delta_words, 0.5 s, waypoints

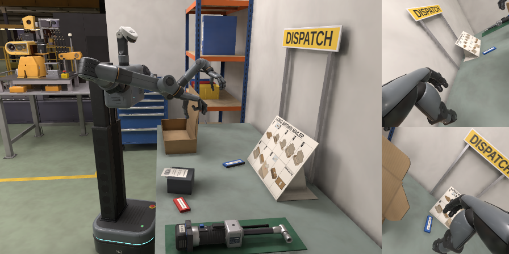R 27 377 1351, 23 97 5, 95 -23 21, 68, tips 17 5 123, 27 89 125, 6 89 124, -13 40 67. L 198 362 2009, 17 97 -15, -72 22 66, 57, tips 16 -10 124, 27 -84 125, 6 -83 125, -16 -84 121. Base. Camera 1522, 0 31 95, 100 -1 0

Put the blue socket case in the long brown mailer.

R right 9 down 5 near 1 tipleft 1 open 1t500500500i500500500m500500500r500500500 L right 9 down 6 near 2 tipaway 0 open 1t500500500i501499500m500500500r500500500 B621508576
